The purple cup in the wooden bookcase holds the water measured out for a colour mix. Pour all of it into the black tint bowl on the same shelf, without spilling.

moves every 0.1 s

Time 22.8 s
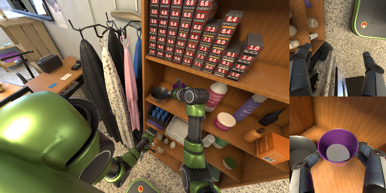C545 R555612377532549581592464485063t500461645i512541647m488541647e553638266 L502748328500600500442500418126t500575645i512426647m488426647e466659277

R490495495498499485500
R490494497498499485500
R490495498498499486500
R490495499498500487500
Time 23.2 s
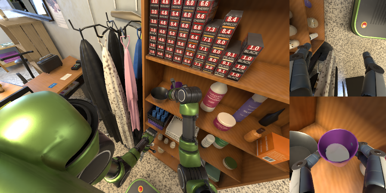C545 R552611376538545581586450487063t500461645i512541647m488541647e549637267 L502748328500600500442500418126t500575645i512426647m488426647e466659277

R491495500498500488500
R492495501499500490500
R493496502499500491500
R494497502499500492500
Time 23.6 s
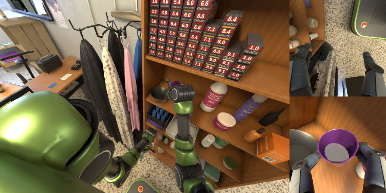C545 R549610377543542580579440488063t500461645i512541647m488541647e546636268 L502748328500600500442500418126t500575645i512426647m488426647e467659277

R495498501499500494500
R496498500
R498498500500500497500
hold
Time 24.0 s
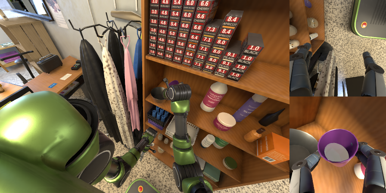C545 R548610378545540580576436489063t500461645i512541647m488541647e544635269 L503748328500600500442500418126t500575645i512426647m488426647e467659277

hold
hold
hold
R499498498500500498500
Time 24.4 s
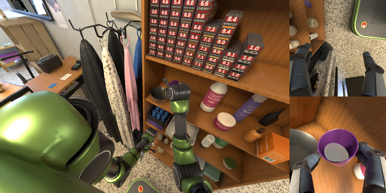C545 R548610378546540580576436489063t500461645i512541647m488541647e544635269 L502748328500600500442500418126t500575645i512426647m488426647e466659277

R498497499500499495500
R496497500499498492500
R494496501499498490500
R493497500499498488500
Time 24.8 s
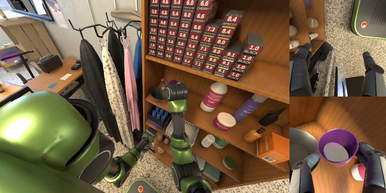C545 R547609379547537580570430491063t500461645i512541647m488541647e542634269 L502748328500600500442500418126t500575645i512426647m488426647e466659277

R492497500499498488500
R493498500499498488500
R494497500499498490500
R496497499499498491500
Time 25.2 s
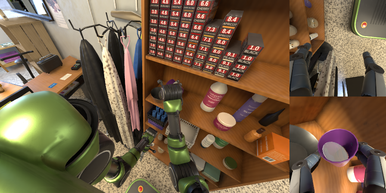C545 R545608379550532581561421493063t500461645i512541647m488541647e540634269 L503748328500600500442500418126t500575645i512426647m488426647e467659277

R497497499500498492500
R497498498500499494500
R498498498500499495500
R498498498500499496500
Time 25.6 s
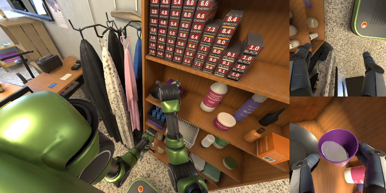C545 R544608379551528581556417494063t500461645i512541647m488541647e539634269 L503748328500600500442500418126t500575645i512426647m488426647e467659277

R499498499500499496500
R499499499500499495500
R500499499500499495500
R499499499500499496500
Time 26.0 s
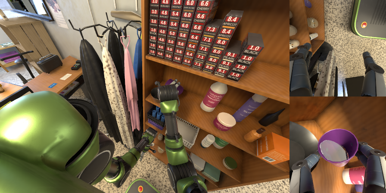C545 R543608379551526582552415495063t500461645i512541647m488541647e538634269 L503748328500600500442500418126t500575645i512426647m488426647e467659277

R499498499500499496500
R499498499500499496500
R500498499500499496500
R500498499500499496500
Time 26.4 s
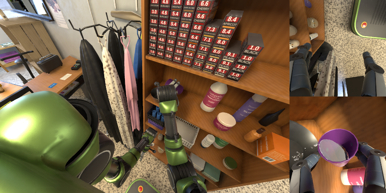C545 R543607380551524582548412496063t500461645i512541647m488541647e538634269 L503748328500600500442500418126t500575645i512426647m488426647e467659277

R499497498500499496500
R499497498500500495500
R499497498500500496500
R499498499500499496500
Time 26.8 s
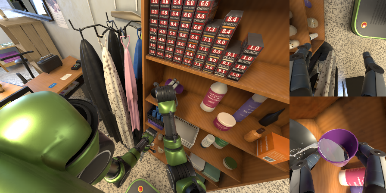C545 R543607380552522583544410496063t500461645i512541647m488541647e537634268 L503748328500600500442500418126t500575645i512426647m488426647e467659277

R499497499500499496500
R499498498500499495500
R499498498500499496500
R499498498500499496500
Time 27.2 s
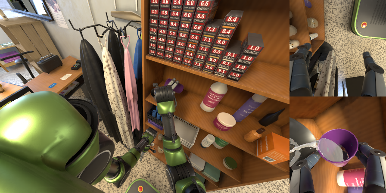C545 R542607380552520583540408497063t500461645i512541647m488541647e536634268 L503748328500600500442500418126t500575645i512426647m488426647e467659277

R499498499500499496500
R499498499500499496500
R499498499500500496500
R499497499500500496500
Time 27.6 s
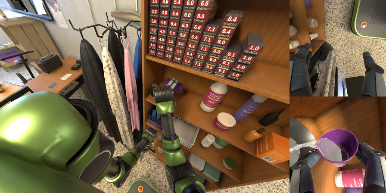C545 R542606380552518584536407497063t500461645i512541647m488541647e536635268 L503748328500600500442500418126t500575645i512426647m488426647e467659277

R499497499500499495500
R499497499500499495500
R499498498500499496500
R499498498500499496500
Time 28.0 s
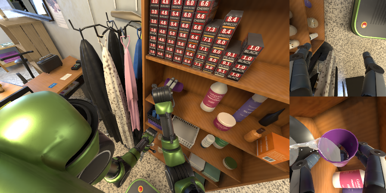C545 R542606380552515584531405498063t500461645i512541647m488541647e535635268 L503748328500600500442500418126t500575645i512426647m488426647e467659277

R499498498500499496500
R499498499500499496500
R499499499500500496500
R499499499500500496500
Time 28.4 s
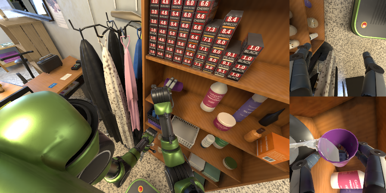C545 R541606380552513584527404498063t500461645i512541647m488541647e535635267 L503748328500600500442500418126t500575645i512426647m488426647e467659277

R499498499500499495500
R499498499500499496500
R500498499500499496500
R500498498501500496500
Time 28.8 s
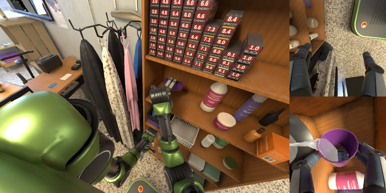C545 R541605381552511585522403499063t500461645i512541647m488541647e535635267 L503748328500600500442500418126t500575645i512426647m488426647e467659277

R499498498501499496500
R499498498500499496500
R499498498500499496500
R499498499500500495500
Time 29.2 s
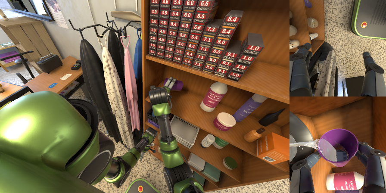C545 R541605381551508585518402499063t500461645i512541647m488541647e534635267 L503748328500600500442500418126t500575645i512426647m488426647e467659277

R498498499500500495500
R498498499500500496500
R498498498500499496500
R498499498501499496500
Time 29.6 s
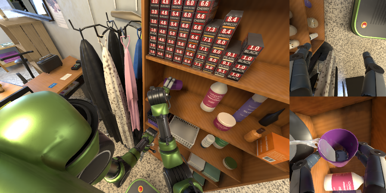C545 R540605381551506586513401499063t500461645i512541647m488541647e534635266 L503748328500600500442500418126t500575645i512426647m488426647e467659277

R498499498501499496500
R498499499500499496500
R499499499500499496500
R499499499500500496500
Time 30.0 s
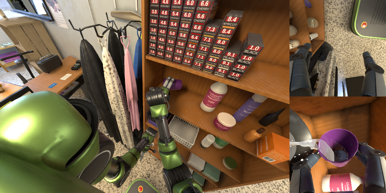C545 R539604381551503586509400499063t500461645i512541647m488541647e533636266 L503748328500600500442500418126t500575645i512426647m488426647e467659277

R499499498500500496500
R499499498500500496500
R499499499500499495500
R499499499501499494500
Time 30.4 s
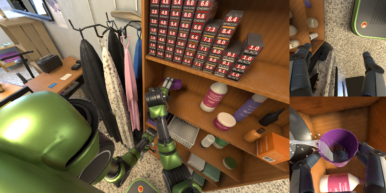C545 R539604381550501586504400499063t500461645i512541647m488541647e533636265 L503748328500600500442500418126t500575645i512426647m488426647e467659277

R498498499501499493500
R497498498501499491500
R496498498501498490500
R495498498501498487500
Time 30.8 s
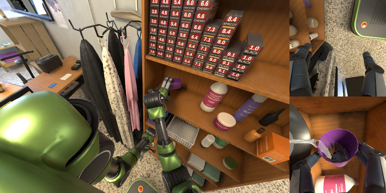C545 R538604381549495587494400498063t500461645i512541647m488541647e532637264 L503748328500600500442500418126t500575645i512426647m488426647e467659277

R493498498501498486500
R492498498501498485500
R492499498501498485500
R493499498501499485500
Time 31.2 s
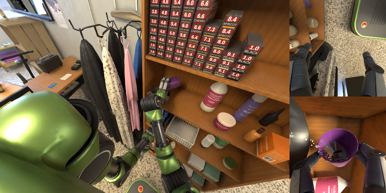C545 R536604381545487588478402497063t500461645i512541647m488541647e532638262 L503748328500600500442500418126t500575645i512426647m488426647e467659277

R494499499501499486500
R495498498501499489500
R496499498501499492500
R498499498
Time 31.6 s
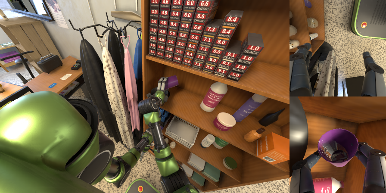C545 R534603381543481588467406496063t500461645i512541647m488541647e531639260 L503748328500600500442500418126t500575645i512426647m488426647e467659277

hold
hold
hold
hold
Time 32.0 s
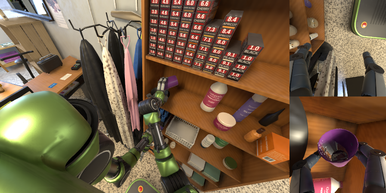C545 R534603381542480588466406496063t500461645i512541647m488541647e531640260 L503748328500600500442500418126t500575645i512426647m488426647e467659277

hold
hold
hold
hold
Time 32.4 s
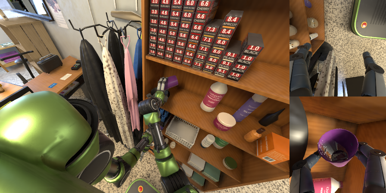C545 R534603381542480588466406496063t500461645i512541647m488541647e531640260 L503748328500600500442500418126t500575645i512426647m488426647e467659277

hold
hold
hold
hold
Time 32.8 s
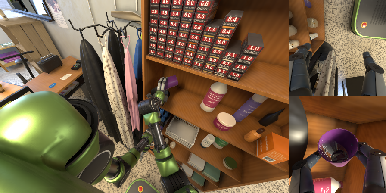C545 R534603381542480588466406496063t500461645i512541647m488541647e531640260 L503748328500600500442500418126t500575645i512426647m488426647e467659277

hold
hold
hold
hold
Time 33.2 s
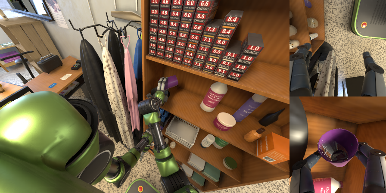C545 R534603381542480588466406496063t500461645i512541647m488541647e531640260 L503748328500600500442500418126t500575645i512426647m488426647e467659277

hold
hold
hold
R501499498500500501500
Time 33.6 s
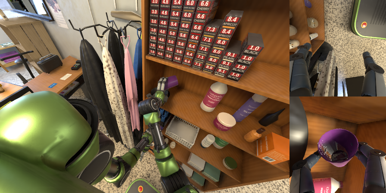C545 R534603381542480588466406496063t500461645i512541647m488541647e531640260 L503748328500600500442500418126t500575645i512426647m488426647e467659277

R501498498500500502500
R502498499500500503500
R503497499500500504500
R504497499499501506500
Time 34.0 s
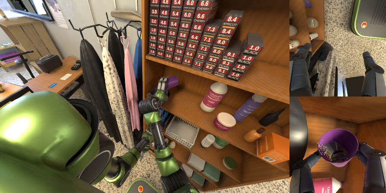C545 R534603381543482588469405496063t500461645i512541647m488541647e531639261 L503748328500600500442500418126t500575645i512426647m488426647e467659277

R504497498499501508500
R505497498499501510500
R505497498499501511500
R507497498499502513500
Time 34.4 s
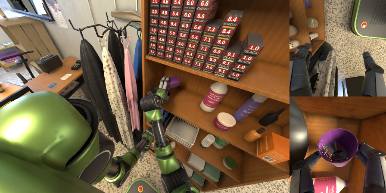C545 R536603381546488588479402497063t500461645i512541647m488541647e531638262 L503748328500600500442500418126t500575645i512426647m488426647e467659277

R507498498499502515500
R508499498499502517500
R508499498499502518500
R508499498500503519500
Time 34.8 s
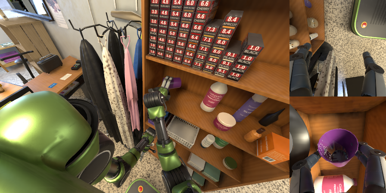C545 R538603381549498587498400499063t500461645i512541647m488541647e532637265 L503748328500600500442500418126t500575645i512426647m488426647e467659277

R508500498500503519500
R507500498500503519500
R507501497499503519500
R507501497500503520500
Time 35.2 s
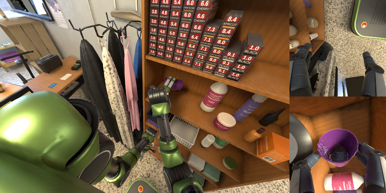C545 R541604381552509585519402499063t500461645i512541647m488541647e534635267 L503748328500600500442500418126t500575645i512426647m488426647e467659277

R507502497500503520500
R507503497500503520500
R506504497500503519500
R505504497500504519500
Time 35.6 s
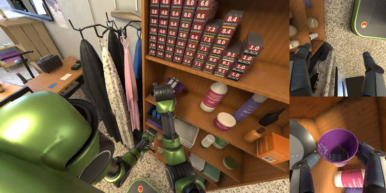C545 R542605380552520583539408498063t500461645i512541647m488541647e536634269 L503748328500600500442500418126t500575645i512426647m488426647e467659277

R505504496501504519500
R506504496501504519500
R506505496502504519500
R508505496502504519500
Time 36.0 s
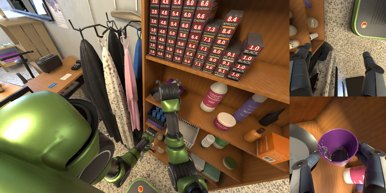C545 R544607379550530581558418494063t500461645i512541647m488541647e539634270 L503748328500600500442500418126t500575645i512426647m488426647e467659277

R509504495502504518500
R510504495502503517500
R511503495502503517500
R511504494502502517500
